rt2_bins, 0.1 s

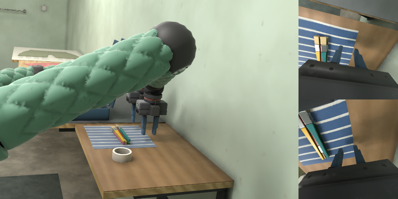R 769 257 42, 0 1 -100, 100 -9 0, 32. L 778 384 51, 0 1 -100, 99 -10 0, 35. Camera 215 -846 476, 43 87 -24, 90 -41 11

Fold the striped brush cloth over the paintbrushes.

0 128 128 126 128 128 128 181 129 128 124 128 128 128 174
